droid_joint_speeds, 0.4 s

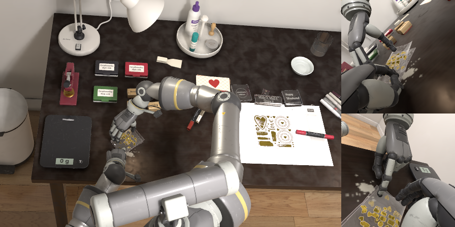R joints 101 60 -102 80 129 -57 -84, 620 -293 789, -3 1 -100, 9 100 1, 61, tips 13 2 105, 18 76 106, 3 76 105, -11 77 102, -23 78 91. L joints 63 3 -73 91 15 -57 33, 560 -211 757, 12 -14 -98, -66 73 -18, 0, tips 27 -66 79, 24 -93 102, 4 -34 54, -8 -32 50, -18 -32 46. Torso joints 168. Camera -20 426 2360, 31 -48 -82, -72 -68 12

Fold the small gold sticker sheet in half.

[-0.06, -0.02, 0.01, -0.05, 0.00, 0.05, 0.01, 0.23, 0.000, 0.000, 0.000, 0.000, 0.000, 0.000, 0.000, 0.000, 0.000, 0.000, 0.000, 0.000, 0.000, 0.000, 0.000, 0.00, 0.00, 0.00, 0.00, 0.00, 0.00, 0.00, 1.00, 0.000, 0.000, 0.000, 0.001, 0.002, 0.003, 0.000, 0.000, 0.000, 0.000, 0.000, 0.000, 0.000, 0.000, 0.000, 0.000]
